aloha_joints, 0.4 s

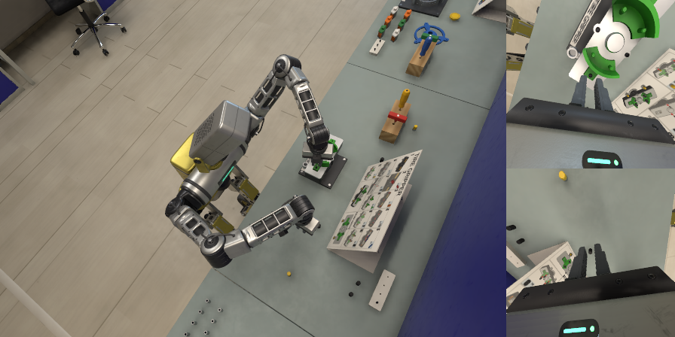R joints 120 14 -101 76 -61 93 156, 463 -31 177, 0 0 -100, -100 9 0, 16. L joints -21 140 31 113 -47 75 153, 375 241 156, 0 1 -100, 92 39 0, 16. Torso joints 302. Base. Camera 636 -338 1316, -36 32 -88, 82 55 -13
[-0.365, 2.436, 0.547, 1.966, -0.824, 1.309, 2.666, 0.14, 2.087, 0.237, -1.762, 1.332, -1.071, 1.632, 2.720, 0.14, 0.302, 0.000, 0.000, 0.000]

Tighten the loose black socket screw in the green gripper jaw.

[-0.404, 2.417, 0.549, 1.992, -0.861, 1.270, 2.688, 0.14, 2.087, 0.236, -1.762, 1.331, -1.071, 1.631, 2.720, 0.14, 0.302, 0.000, 0.000, 0.000]
